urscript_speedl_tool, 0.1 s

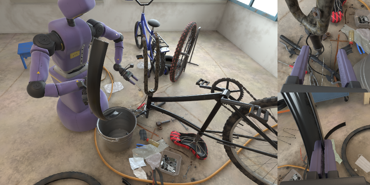R -194 559 468, 34 18 -93, -94 15 -31, 3. L -1 764 946, 79 49 -35, -41 1 -91, 44. Camera 1158, 2 68 73, 100 -3 0

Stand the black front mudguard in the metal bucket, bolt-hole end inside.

speedl(in_tool([0.000, 0.000, 0.000, 0.00, 0.00, 0.00]), a=5) # right
rq_move(254) # right
speedl(in_tool([-0.017, 0.020, 0.127, 0.39, 0.43, -0.23]), a=5) # left
rq_move(76) # left
